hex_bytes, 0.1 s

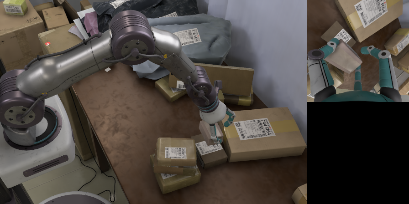R 205 833 627, 42 91 8, 61 -21 -76, 59, tips 0 -50 123, 12 7 118, -39 22 123. Camera 993, 0 75 66, 100 0 0

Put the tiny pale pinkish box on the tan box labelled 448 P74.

7E780B7707FA7FF80CA218008008007F37FC7FA800800800
